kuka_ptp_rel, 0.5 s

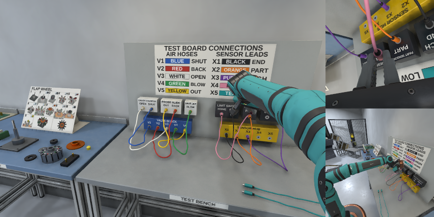R joints -5 -1 94 -36 55 56, 775 -40 251, 59 -42 -69, 61 79 3, 12. Base. Camera -131 248 563, 94 14 -33, 14 -99 -1

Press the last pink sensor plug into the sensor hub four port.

PTP_REL {A1 9.02, A2 -1.02, A3 2.49, A4 19.47, A5 -11.32, A6 -26.68}
GRIP(0.4)
